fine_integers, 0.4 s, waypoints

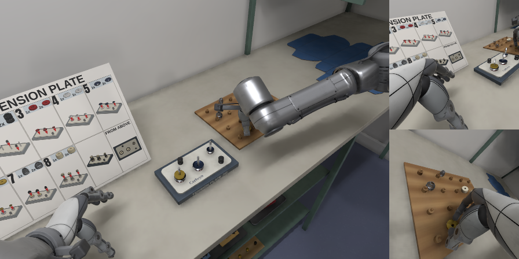R 556 -370 20, -6 -5 -100, 60 -80 0, 9, tips 17 33 123, 19 68 124, 7 48 70, -11 45 63. L 532 127 78, -6 -45 -89, -91 40 -15, 104, tips 9 10 133, 25 -112 135, 6 -113 135, -11 -113 131. Base. Camera 189 160 601, 56 -47 -68, -67 -74 -4
55592,-36963,2030,29508,9857,-1194,885,1666,3256,12276,1859,6755,12401,724,4768,7002,-1068,4452,6318,53202,12694,7814,14852,-23646,5236,10370,877,991,13309,2487,-11246,13485,647,-11256,13531,-1137,-11329,13127,0,0,0

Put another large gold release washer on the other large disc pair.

55572,-36967,2751,29510,9858,-1197,0,1717,3794,12040,1918,6218,12126,723,4774,6977,-1067,4501,6265,53202,12679,7817,14855,-23650,5222,10370,877,991,13309,2492,-11246,13485,647,-11256,13531,-1140,-11329,13127,-2,-1,0
